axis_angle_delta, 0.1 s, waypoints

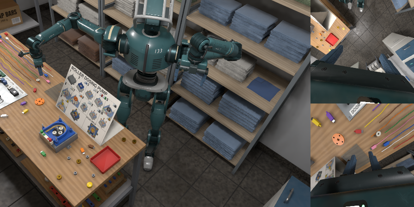R 139 -645 1012, 0 1 -100, -85 -53 0, 38. L 398 233 1390, 0 0 -100, 0 100 0, 110. Base. Camera 1362 120 2206, -69 -1 -72, -15 98 12

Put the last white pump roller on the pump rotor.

right position: -4.6 -5.7 -6.9; rotation: -0.02 0.01 1.00 32.5
left position: 0.0 0.0 0.0
